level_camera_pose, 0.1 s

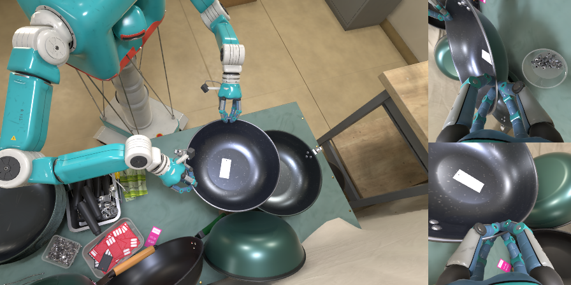R 34 773 171, 69 70 -21, -38 10 -92, 0, tips 0 -5 122, 6 0 122, 0 8 123, -12 0 122. L 154 771 407, 5 68 -74, -74 52 43, 3, tips 0 3 121, 15 0 122, 0 -13 122, -7 0 123. Camera 987, 12 92 37, 99 -13 0
R508693293569570479462510408000t500500500i500500500m500500500r500500500 L539693352505568426426552543003t500500500i500500500m500500500r500500500

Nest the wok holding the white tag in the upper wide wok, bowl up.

R520693296570568481463511408000t498527476i467500468m497463463r538500464 L549692355506566425426553540000t499473475i465500471m499536467r538500460
